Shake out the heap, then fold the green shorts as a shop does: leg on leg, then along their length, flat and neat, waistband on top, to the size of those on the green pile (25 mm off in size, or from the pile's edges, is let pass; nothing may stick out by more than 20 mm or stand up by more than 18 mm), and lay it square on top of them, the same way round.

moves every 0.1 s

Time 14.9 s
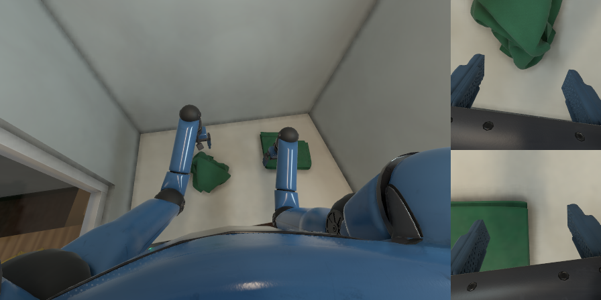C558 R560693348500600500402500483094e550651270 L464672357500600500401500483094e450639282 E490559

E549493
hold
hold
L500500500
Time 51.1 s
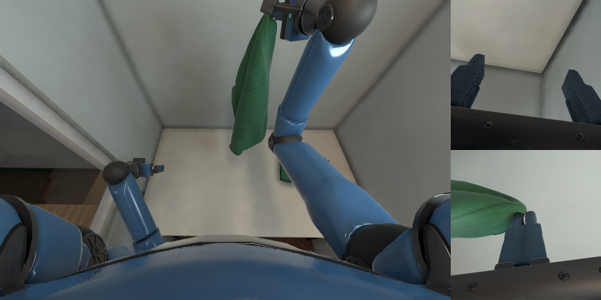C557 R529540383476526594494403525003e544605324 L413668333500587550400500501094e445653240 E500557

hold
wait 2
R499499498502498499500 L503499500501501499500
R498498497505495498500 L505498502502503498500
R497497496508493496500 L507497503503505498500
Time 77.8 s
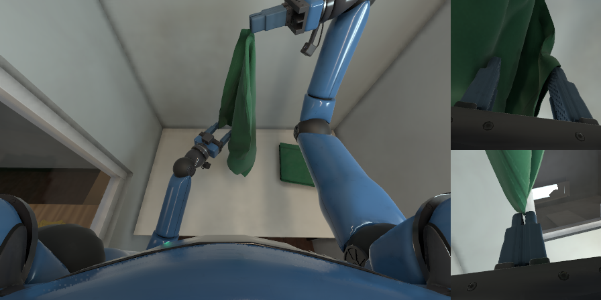C557 R511539357403518483517500401003e562598327 L496629359557509582418500557059e442653239 E500557

hold
hold
hold
hold
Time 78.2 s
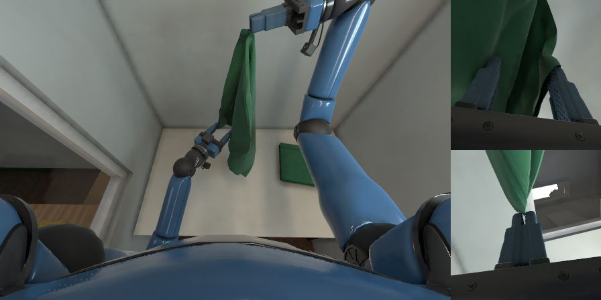C557 R511539357403518483517500401003e562598327 L496629359557509582418500557059e441653239 E500557

hold
hold
hold
hold
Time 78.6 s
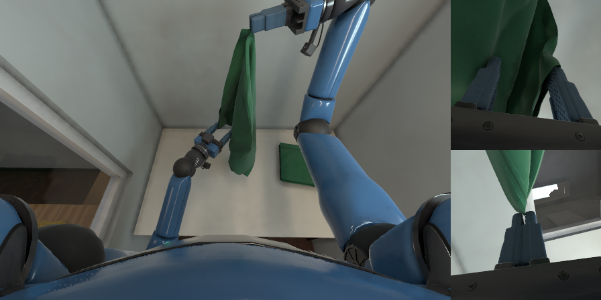C557 R511539357403518483517500401003e562598327 L496629359557509582418500557059e441653239 E500557

hold
hold
hold
hold
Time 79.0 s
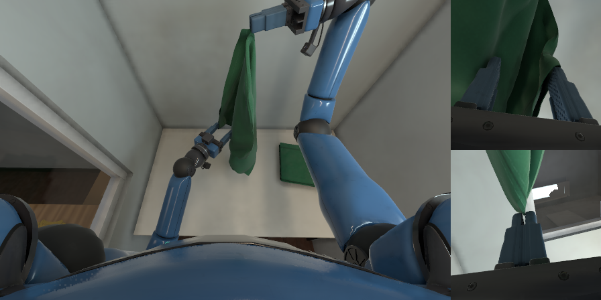C557 R511539357403518483517500401003e562598327 L496629359557509582418500557059e442653239 E500557

hold
hold
hold
hold
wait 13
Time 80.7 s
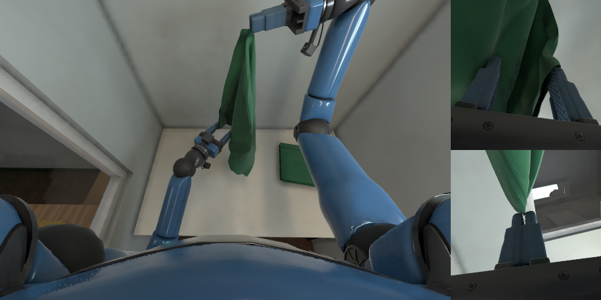C557 R511539357403518483517500401003e562598327 L496629359557509582418500557059e442653239 E500557

hold
hold
hold
hold
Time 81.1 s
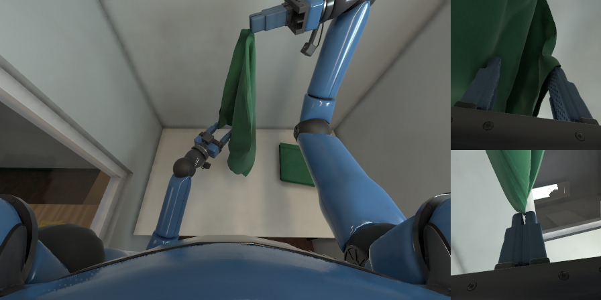C557 R511539357403518483517500401003e562598327 L496629359557509582418500557059e442653239 E500557

hold
hold
hold
hold
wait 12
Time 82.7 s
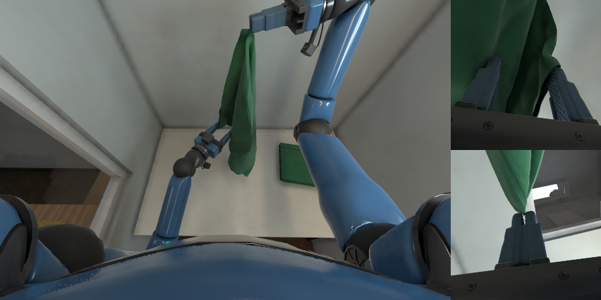C557 R511539357403518483517500401003e562598327 L496629359557509582418500557059e442653239 E500557

hold
hold
hold
hold
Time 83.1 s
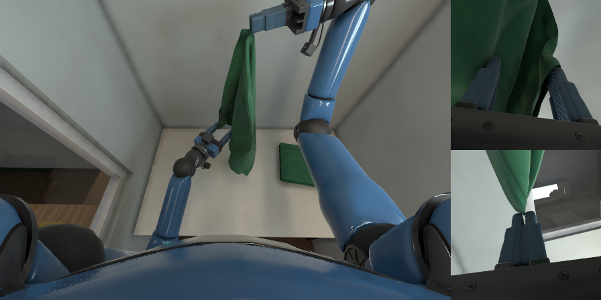C557 R511539357403518483517500401003e562598327 L496629359557509582418500557059e442653239 E500557

hold
hold
hold
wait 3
L498500496500501500505
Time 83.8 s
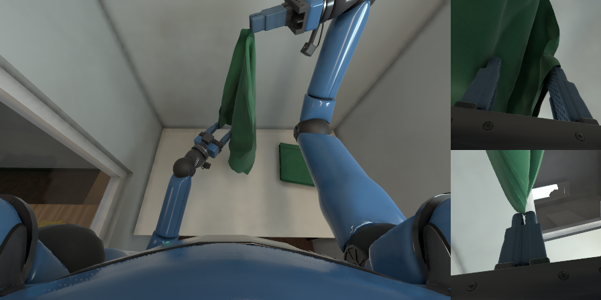C557 R511539357403518483517500401003e562598327 L496629358557509582418500557059e441653239 E500557

L495499492500501500506
L492499489
L490499486501500500510
L489499484
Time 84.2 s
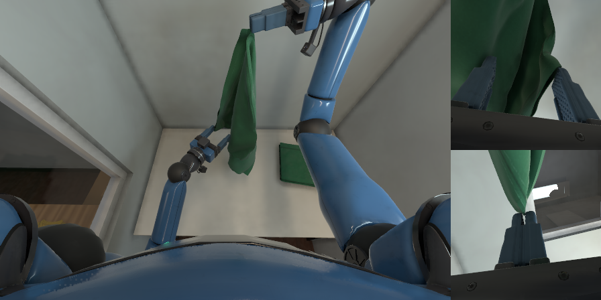C557 R511539357403518483517500401003e562598327 L492629353557509581418499558069e440652234 E500557

L490498484500500499500
L492499488
L494499492
hold
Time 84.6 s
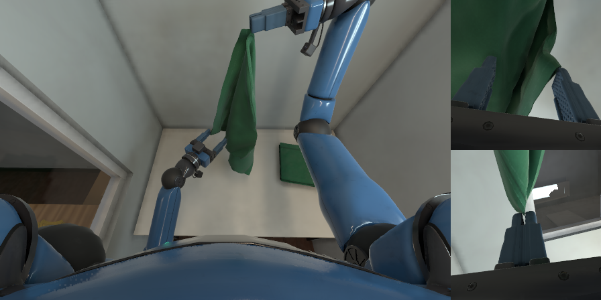C557 R511539357403518483517500401003e562598327 L489629349558508581418500558069e439652228 E500557

L500500499500501500505
hold
hold
hold
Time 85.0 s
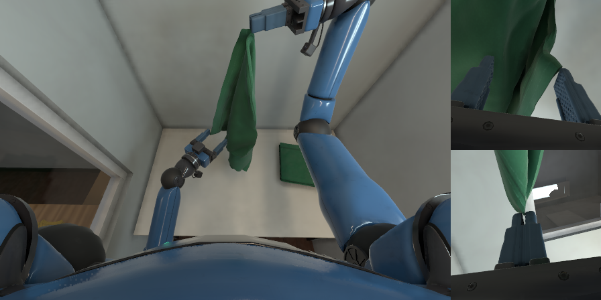C557 R511539357403518483517500401003e562598327 L489629348558508581419500558074e440651227 E500557

L500499499500500500497
hold
hold
L500500499500500500507
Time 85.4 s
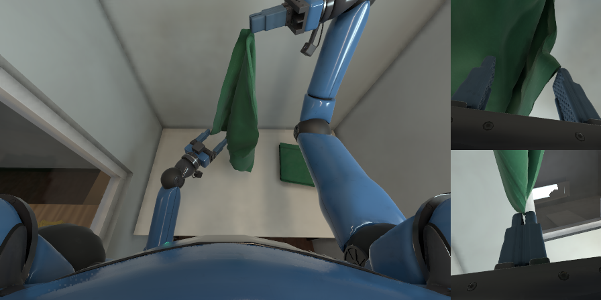C557 R511539357403518483517500401003e562598327 L489629348558508581419500558071e440651227 E500557

hold
hold
hold
hold
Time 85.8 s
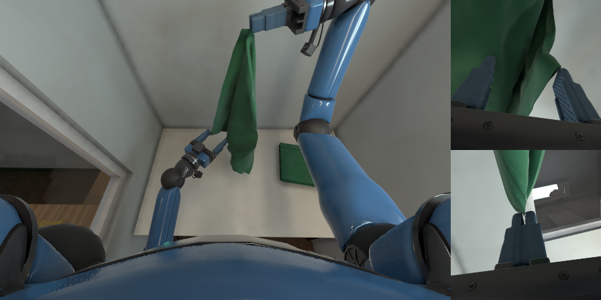C557 R511539357403518483517500401003e562598327 L489629348558508581419500558071e439651227 E500557

hold
hold
hold
hold
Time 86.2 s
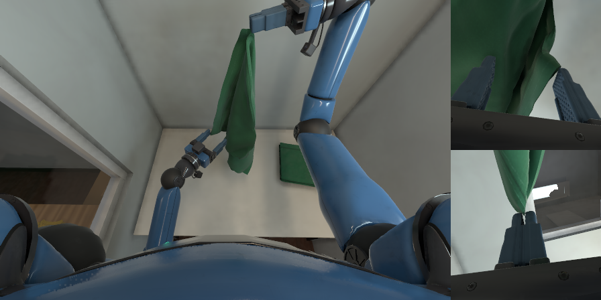C557 R511539357403518483517500401003e562598327 L489629348558508581419500558071e439651227 E500557

hold
hold
hold
hold
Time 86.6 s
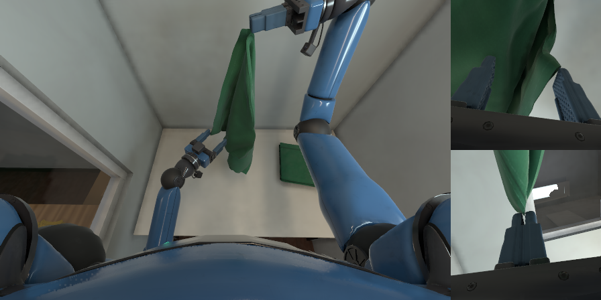C557 R511539357403518483517500401003e562598327 L489629348558508581419500558071e440651227 E500557

hold
hold
hold
hold
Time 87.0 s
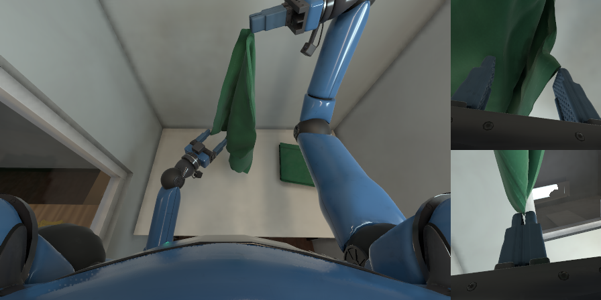C557 R511539357403518483517500401003e562598327 L489629348558508581419500558071e439651227 E500557

hold
hold
hold
hold
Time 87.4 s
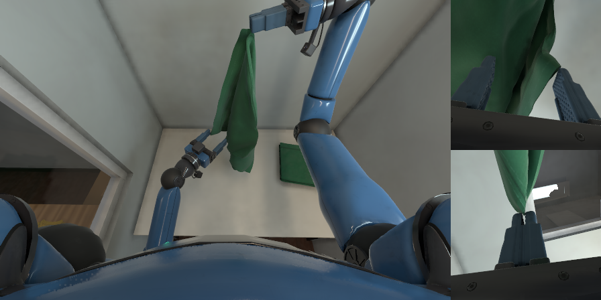C557 R511539357403518483517500401003e562598327 L489629348558508581419500558071e439651227 E500557

hold
hold
hold
hold
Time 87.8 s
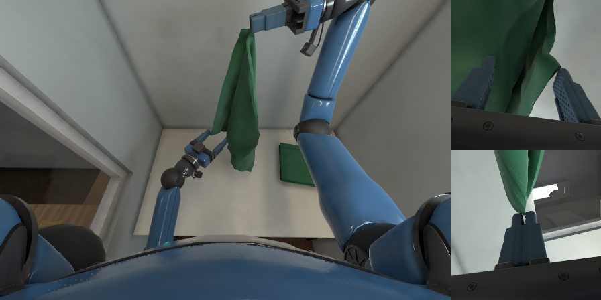C557 R511539357403518483517500401003e562598327 L489629348558508581419500558071e439651227 E500557

hold
hold
hold
hold
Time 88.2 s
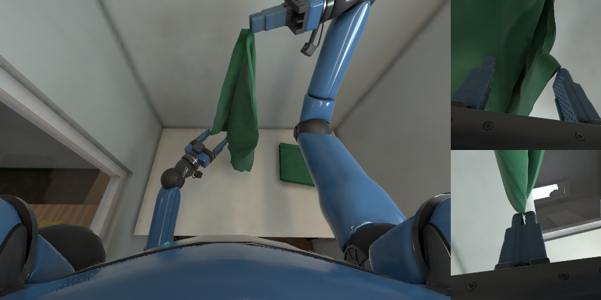C557 R511539357403518483517500401003e562598327 L489629348558508581419500558071e439651227 E500557

hold
hold
hold
hold
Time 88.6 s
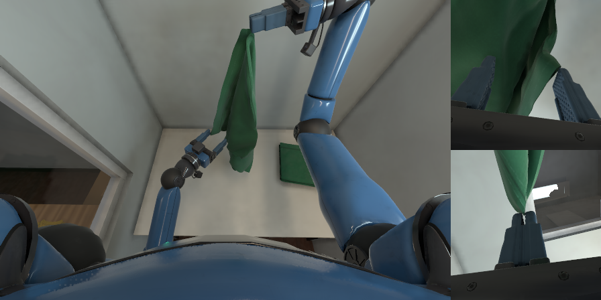C557 R511539357403518483517500401003e562598327 L489629348558508581419500558071e439651227 E500557

hold
hold
hold
hold
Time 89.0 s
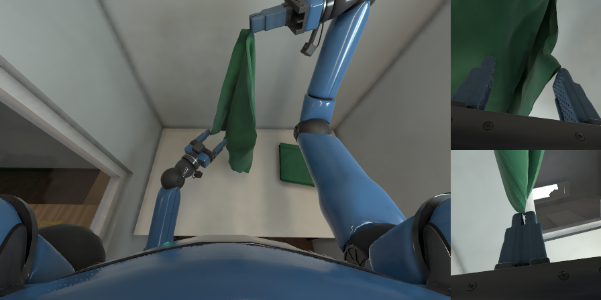C557 R511539357403518483517500401003e562598327 L489629348558508581419500558071e440651227 E500557

hold
hold
hold
hold
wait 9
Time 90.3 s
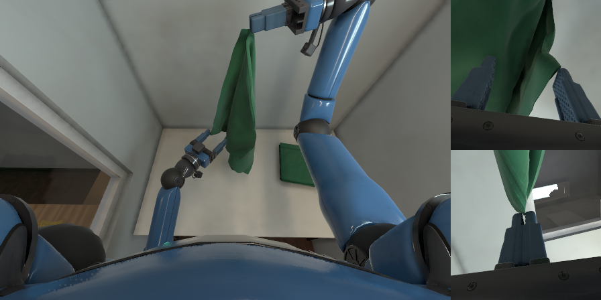C557 R511539357403518483517500401003e562598327 L489629348558508581419500558071e439651227 E500557

hold
hold
hold
hold
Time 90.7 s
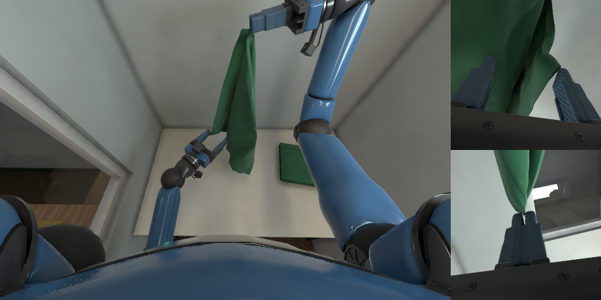C557 R511539357403518483517500401003e562598327 L489629348558508581419500558071e439651227 E500557

hold
hold
hold
hold
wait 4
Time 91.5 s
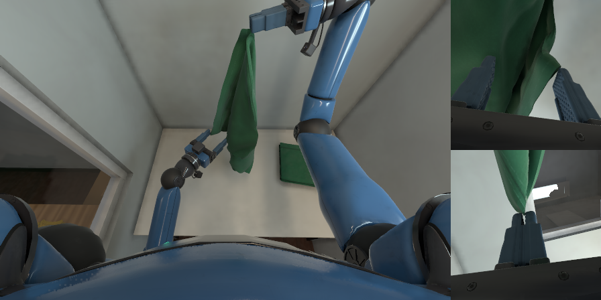C557 R511539357403518483517500401003e562598327 L489629348558508581419500558071e439651227 E500557

hold
hold
hold
hold
hold
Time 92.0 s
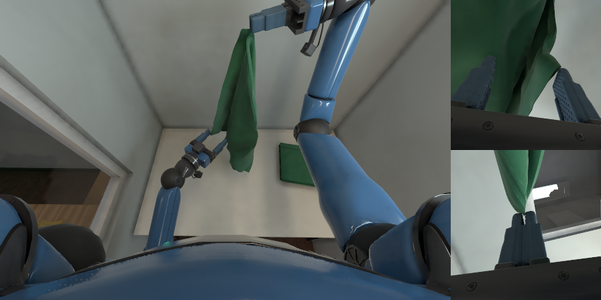C557 R511539357403518483517500401003e562598327 L489629348558508581419500558071e439651227 E500557

hold
hold
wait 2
L500499498500499500494
L501499493500497500500
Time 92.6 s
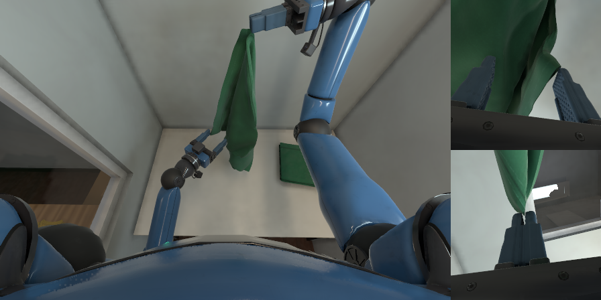C557 R511539357403518483517500401003e562598327 L489629348558508581419500558071e439651227 E500557

L502500488500495500487
L502500485500495501500
L502499484500495501488
L502500485500494500500
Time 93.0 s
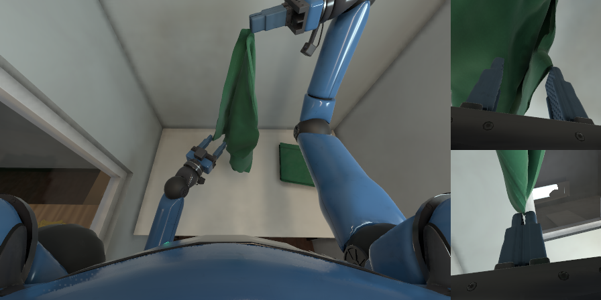C557 R511539357403518483517500401003e562598327 L490629342551509585414500552052e435650221 E500557

L502500486500495500500
L501499492500497500500
hold
L500500500
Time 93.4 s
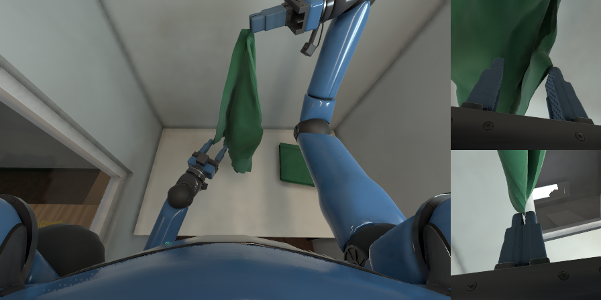C557 R511539357403518483517500401003e562598327 L491629339547509588412500547052e431648218 E500557

hold
hold
hold
hold
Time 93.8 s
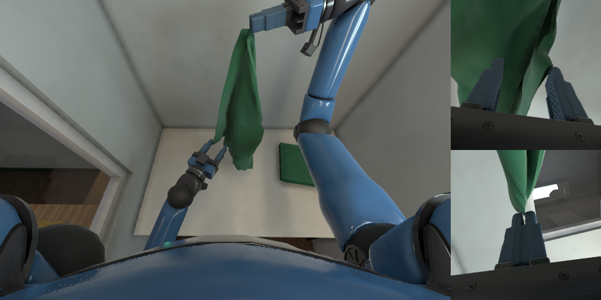C557 R511539357403518483517500401003e562598327 L490629339547509588412500547052e431648218 E500557

hold
hold
hold
hold
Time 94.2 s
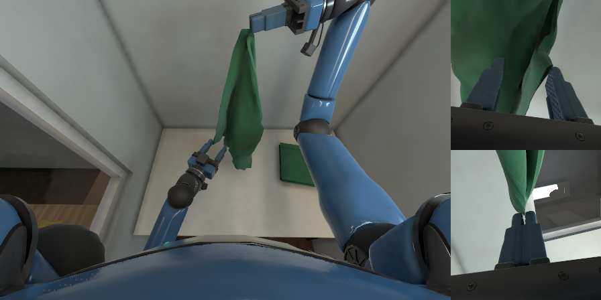C557 R511539357403518483517500401003e562598327 L490629339547509588412500547052e431648218 E500557

hold
L500499499
hold
hold
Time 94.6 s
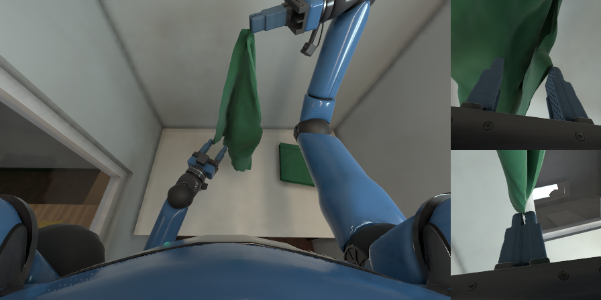C557 R511539357403518483517500401003e562598327 L490629339547509588412500547052e431648218 E500557

hold
hold
hold
hold
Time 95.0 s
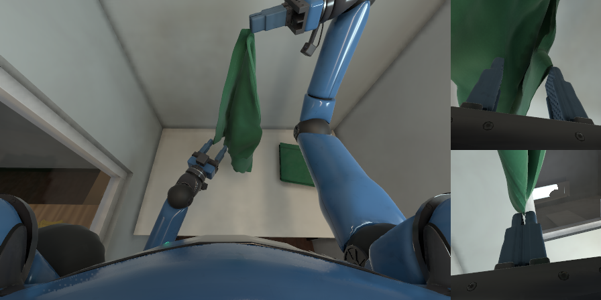C557 R511539357403518483517500401003e562598327 L491629338547509588412500547052e431648218 E500557

hold
hold
hold
hold
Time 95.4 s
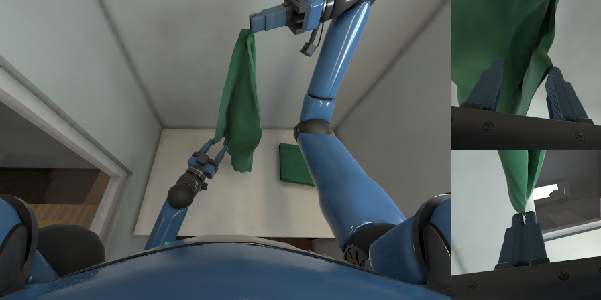C557 R511539357403518483517500401003e562598327 L490629339547509588412500547052e431648218 E500557

hold
hold
hold
hold
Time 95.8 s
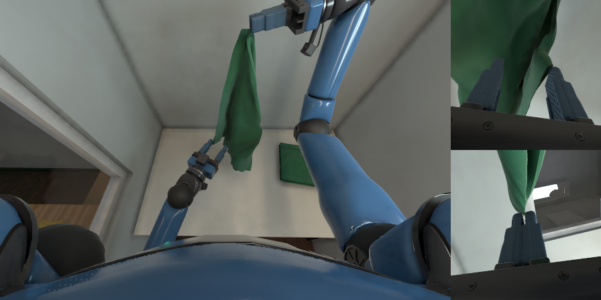C557 R511539357403518483517500401003e562598327 L490629338547509588412500547052e431648218 E500557

hold
hold
hold
hold
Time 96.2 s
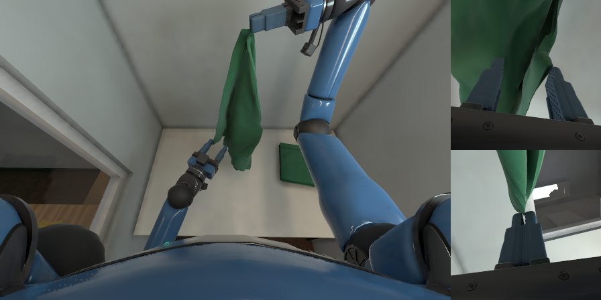C557 R511539357403518483517500401003e562598327 L490629339547509588412500547052e431648218 E500557

hold
hold
hold
hold
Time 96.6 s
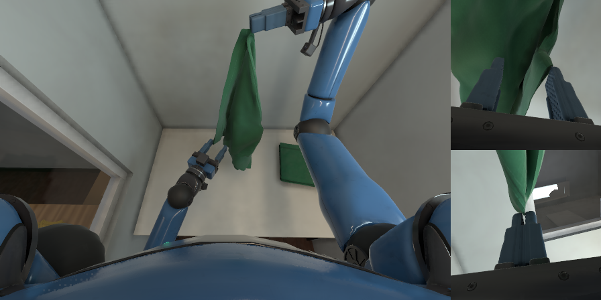C557 R511539357403518483517500401003e562598327 L490629338547509588412500547052e431648218 E500557

hold
hold
hold
hold
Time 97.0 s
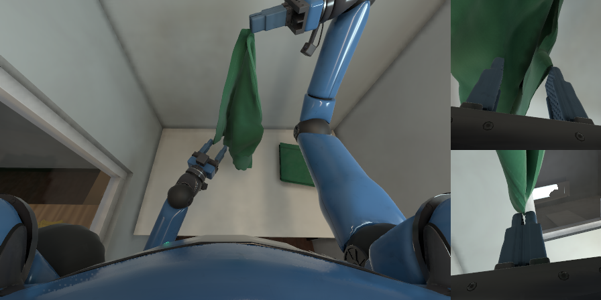C557 R511539357403518483517500401003e562598327 L490629338547509588412500547052e431648218 E500557

hold
hold
hold
hold
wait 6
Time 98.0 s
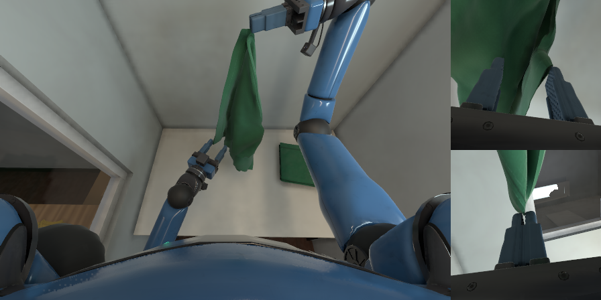C557 R511539357403518483517500401003e562598327 L490629338547509588412500547052e431648218 E500557

hold
hold
hold
hold
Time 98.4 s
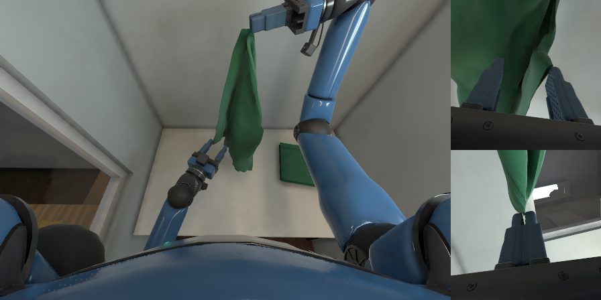C557 R511539357403518483517500401003e562598327 L490629339547509588412500547052e431648218 E500557

hold
hold
hold
hold
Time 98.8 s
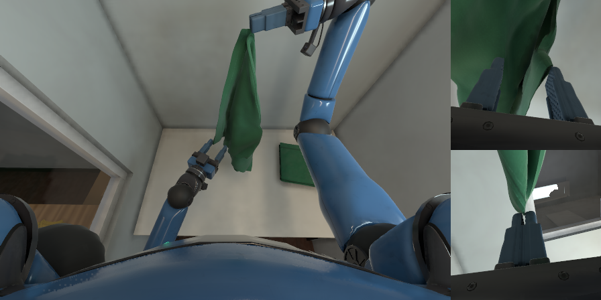C557 R511539357403518483517500401003e562598327 L490629338547509588412500547052e431648218 E500557

hold
hold
hold
hold
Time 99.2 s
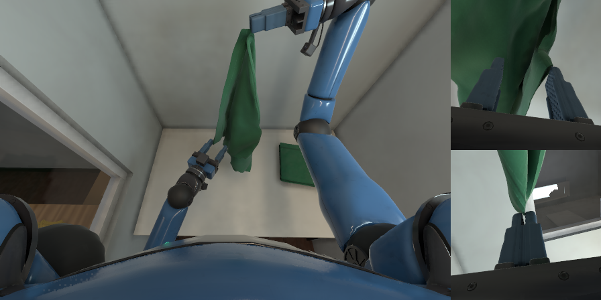C557 R511539357403518483517500401003e562598327 L490629339547509588412500547052e431648218 E500557

hold
hold
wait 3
L500500500498500501500
L500500500495501503500
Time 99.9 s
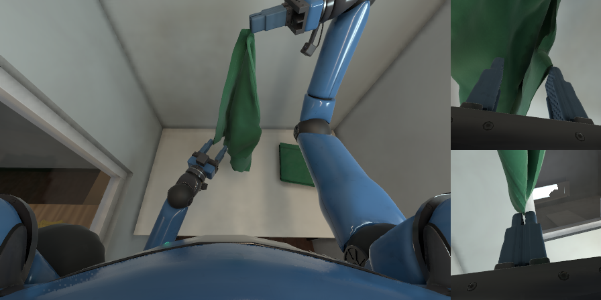C557 R511539357403518483517500401003e562598327 L491629339547510588412500547052e431649218 E500557

L500500500491502505500
L501500501489503506500
L501500501489503506500
L500500500488503507500
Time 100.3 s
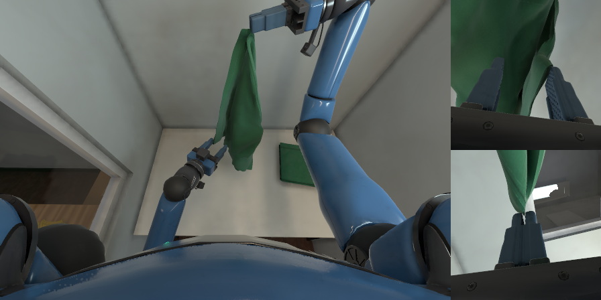C557 R511539357403518483517500401003e562598327 L491629339549527583414500551052e435651225 E500557

L501500500488503507500
L501500501489502507500
L500501501488502507500
L500501500488503507500
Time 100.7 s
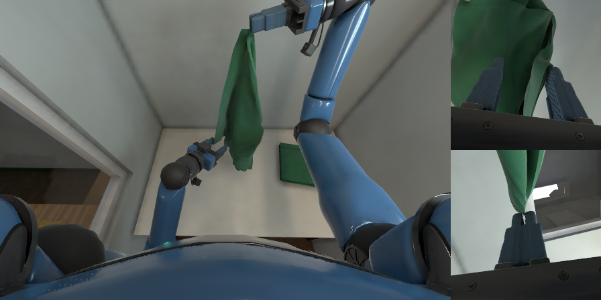C557 R511539357403518483517500401003e562598327 L491629339548547574416500554052e441653238 E500557

L501501500489503508500
L501501500489502508500
L501501500488502508500
L501501500489503508500
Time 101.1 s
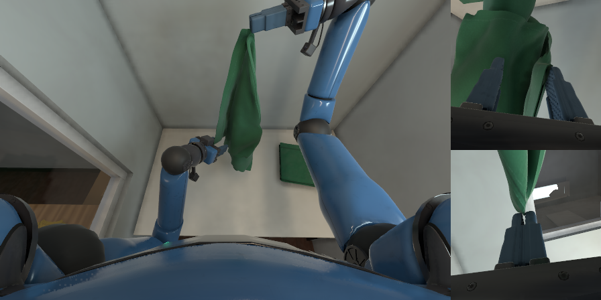C557 R511539357403518483517500401003e562598327 L491630339544564563418500557052e447653254 E500557

L500500500491502506500
L500500499494501504500
L500500499497501502500
hold
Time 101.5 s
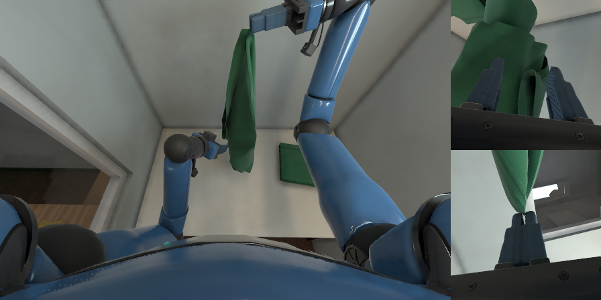C557 R511539357403518483517500401003e562598327 L491630339541573555419500559052e450651262 E500557

hold
hold
hold
hold
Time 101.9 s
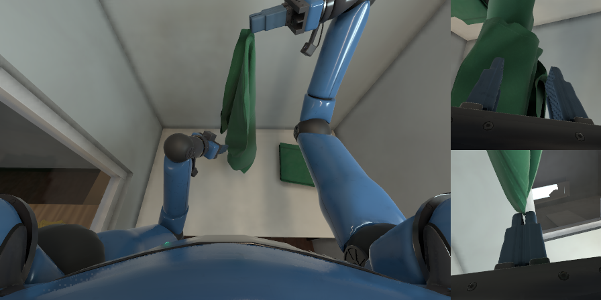C557 R511539357403518483517500401003e562598327 L491630340541573555419500559052e450651262 E500557

hold
hold
hold
hold
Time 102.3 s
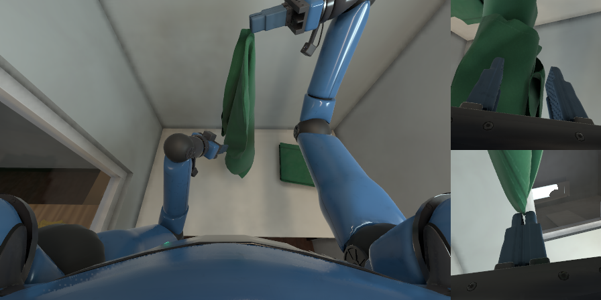C557 R511539357403518483517500401003e562598327 L491630340541573555419500559052e450651262 E500557

hold
hold
hold
hold
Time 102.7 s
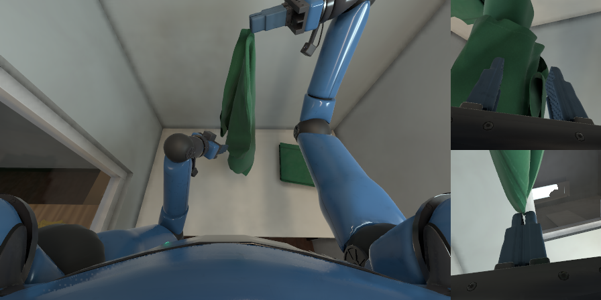C557 R511539357403518483517500401003e562598327 L491630340541573555419500559052e450651262 E500557

hold
hold
hold
hold
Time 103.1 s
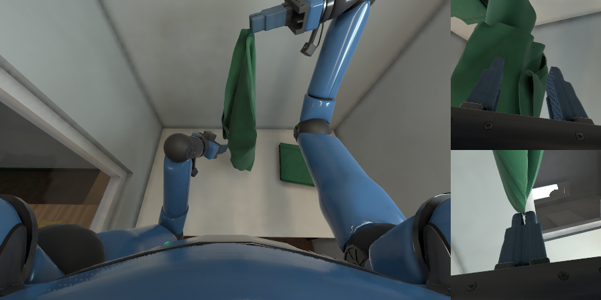C557 R511539357403518483517500401003e562598327 L491630340541573555419500559052e450651262 E500557

hold
hold
hold
hold
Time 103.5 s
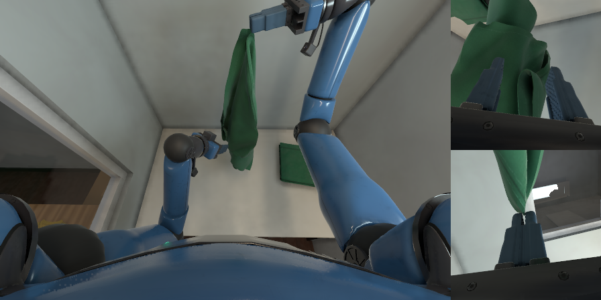C557 R511539357403518483517500401003e562598327 L491630340541573555419500559052e450651262 E500557

hold
hold
hold
hold
